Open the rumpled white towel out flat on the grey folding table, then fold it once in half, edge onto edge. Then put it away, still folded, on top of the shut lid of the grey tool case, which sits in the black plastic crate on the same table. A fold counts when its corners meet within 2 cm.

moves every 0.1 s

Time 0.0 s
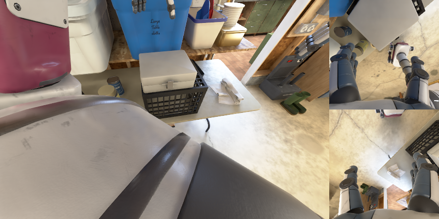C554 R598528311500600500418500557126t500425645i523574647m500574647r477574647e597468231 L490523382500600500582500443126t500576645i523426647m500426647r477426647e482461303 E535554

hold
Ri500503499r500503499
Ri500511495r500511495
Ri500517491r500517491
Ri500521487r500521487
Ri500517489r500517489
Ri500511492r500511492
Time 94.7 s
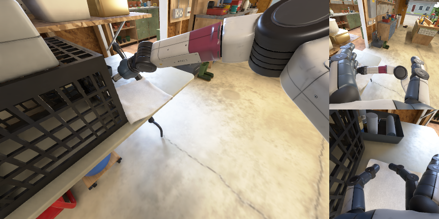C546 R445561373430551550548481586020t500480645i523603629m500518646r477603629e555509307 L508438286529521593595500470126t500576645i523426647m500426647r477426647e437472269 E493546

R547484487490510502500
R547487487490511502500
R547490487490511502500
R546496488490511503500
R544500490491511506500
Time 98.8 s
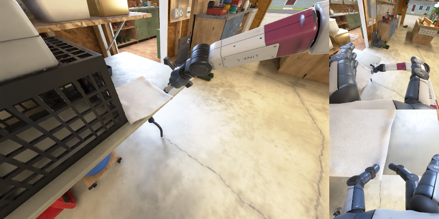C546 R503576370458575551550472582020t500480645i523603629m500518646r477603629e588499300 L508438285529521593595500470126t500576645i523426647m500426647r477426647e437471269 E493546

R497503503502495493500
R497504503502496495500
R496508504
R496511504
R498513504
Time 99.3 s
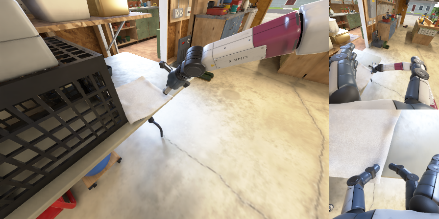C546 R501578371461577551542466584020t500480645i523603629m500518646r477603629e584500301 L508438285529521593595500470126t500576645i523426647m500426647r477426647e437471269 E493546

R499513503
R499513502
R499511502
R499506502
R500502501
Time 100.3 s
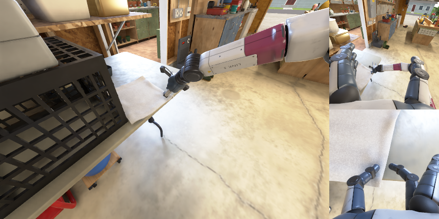C546 R502585374461577551542466584020t500480645i523603629m500518646r477603629e582504303 L508438285529521593595500470126t500576645i523426647m500426647r477426647e437471269 E493546

R504500504
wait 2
R500500500
hold
R500499500t500497500m500503500
R501492500t500496500
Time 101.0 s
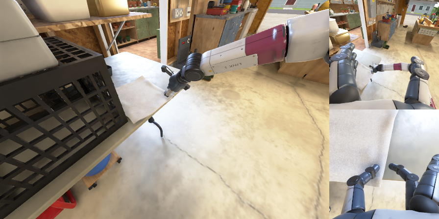C546 R503585375461577551542466584021t500480645i523603629m500519646r477603629e583504303 L508438285529521593595500470126t500576645i523426647m500426647r477426647e437471269 E493546

R501485499t500496500
R501482496499501501500t500498500
R501483491498503504500
R501488487497506508500
R501493485496509511500
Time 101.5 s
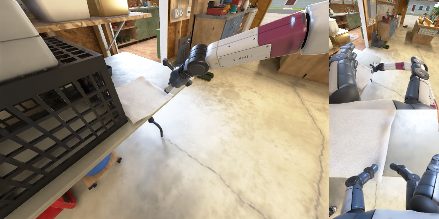C546 R504577373459576551547469583027t500477645i523603629m500521647r477603629e587500300 L508438285529521593595500470126t500576645i523426647m500426647r477426647e437471269 E493546

R500496482495511513500
R500497479494511514500e521506494
R501497477494511514500e524511494
R501497477494511514500e525514494
R500497478494512514500
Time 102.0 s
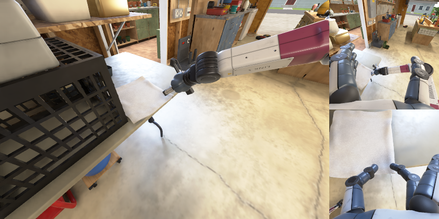C546 R504575363452570553567491573027t500477645i523603629m500521647r477603629e598504297 L508439286529521593595500470126t500576645i523426647m500426647r477426647e437472269 E493546

R500499479494512514500
R500498479495511514500
R499499479495511514500
R498501481494512514500
R498502482494512515500
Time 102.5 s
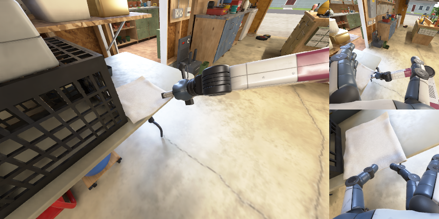C546 R504574351447563557581517557027t500477645i523603629m500521647r477603629e608515295 L508438286529521593595500470126t500576645i523426647m500426647r477426647e437472269 E493546

R497503483494511515500
R496504483494510515500
R495506484494509515500
R494508484494508516500
R493510485494508516500
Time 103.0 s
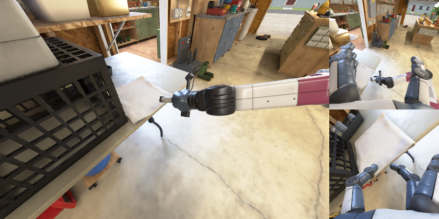C546 R501576341441553561580548536027t500477645i523603629m500521647r477603629e612528294 L508438286529521593595500470126t500576645i523426647m500426647r477426647e437471269 E493546

R492511487493508516500
R491512489493508516500
R491513490494508516500
R491513490494507516500
R491513491495507515500
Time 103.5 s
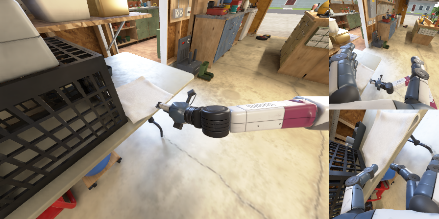C546 R497582335436544564567573517027t500477645i523603629m500521647r477603629e612545293 L508438286529521593595500470126t500576645i523426647m500426647r477426647e437471269 E493546

R492511493496506512500
R493509495496505510500
R491510498497503506500
R489512500499501503500
R488511502
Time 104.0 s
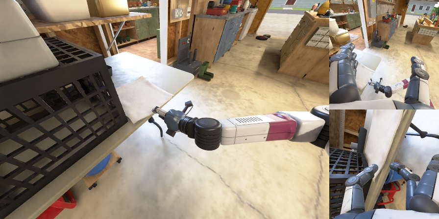C546 R492588333435538566556583507027t500477645i523603629m500521647r477603629e609556293 L508438286529521593595500470126t500576645i523426647m500426647r477426647e437471269 E493546

R489509503
R494505502
hold
R500500500
hold
Rt500496500m500504500
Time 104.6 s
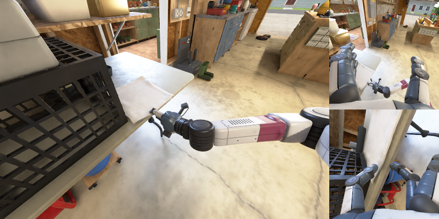C546 R489590334435538566556583507027t500477645i523603629m500521647r477603629e606558294 L508438286529521593595500470126t500576645i523426647m500426647r477426647e437471269 E493546

R501497499501498497500t500495500m500505500
R502493498502496495500
R503489498502494492500e505481503
R504487498502492489500
R505484497503491487500
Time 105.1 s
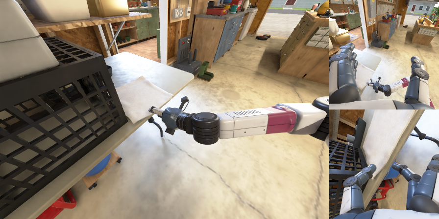C546 R490586333434543562564576515036t500472645i523603629m500526647r477603629e607550296 L508438286529521593595500470126t500576645i523426647m500426647r477426647e437471269 E493546

R504482497504490486500
R502482498504489485500
R499484499504488484500
R496488501504487485500
R495491503505487486500
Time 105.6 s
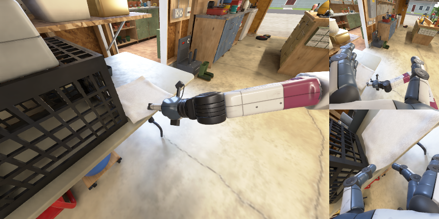C546 R490578332436557551576552538037t500472645i523603629m500526647r477603629e606529299 L508438286529521593595500470126t500576645i523426647m500426647r477426647e437472269 E493546

R494493503506486487500
R493495503506485488500
R492496504506485488500
R492497505506486488500
R491498505506485489500
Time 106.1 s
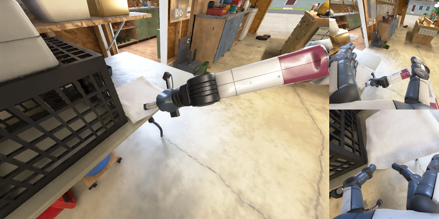C546 R487576334437564543573532560037t500472645i523603629m500526647r477603629e599513300 L508438286529521593595500470126t500576645i523426647m500426647r477426647e437471269 E493546

R490498505507485489500e480473501
R489498505507485488500e476473501
R489499505507485488500
R488499506507485489500e477482501
R488498506507486489500e482496504
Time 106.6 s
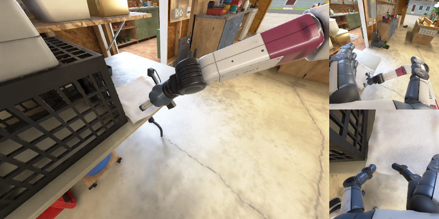C546 R480575337440573534555507583037t500472645i523603629m500526647r477603629e586500300 L508438286529521593595500470126t500576645i523426647m500426647r477426647e437472269 E493546

R488499506506485488500e485503506
R488500506506485488500
R488500506507485489500
R489498505507485489500
R490500504506486489500
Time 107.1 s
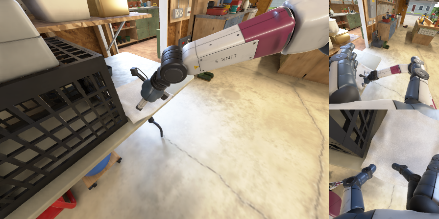C546 R475575339448580528533489594037t500472645i523603629m500526647r477603629e577500303 L508438286529521593595500470126t500576645i523426647m500426647r477426647e437471269 E493546

R491502504506487491500
R493502503505489492500
R495503502504492494500
R494507503502496496500
R492512503501498498500
